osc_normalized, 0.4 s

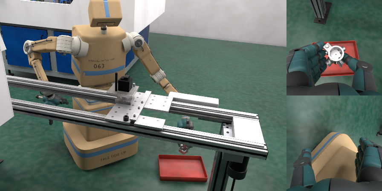R -76 -305 372, -38 24 -89, -65 62 44, 156, tips 0 -96 181, 43 93 184, 14 93 184, -14 93 184, -43 93 184. L 529 437 227, 53 -34 -78, -54 -84 0, 49, tips 0 34 179, 43 -40 183, 14 -40 183, -14 -40 183, -43 -40 183. Camera 1681 -661 1367, -76 48 -44, 51 86 5

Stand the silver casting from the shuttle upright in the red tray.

[-0.004, 0.002, -0.227, 0.000, 0.000, 0.000, -1.00, 0.000, 0.000, 0.000, 0.000, 0.000, 0.000, 0.000, 0.000, 0.000, 0.000, 0.000, 0.000, 0.000, 0.000, 0.000, 0.005, 0.000, -0.226, 0.000, 0.006, 0.000, 0.57, 0.000, 0.000, 0.000, 0.000, 0.000, 0.000, 0.000, 0.000, 0.000, 0.000, 0.000, 0.000, 0.000, 0.000, 0.000]
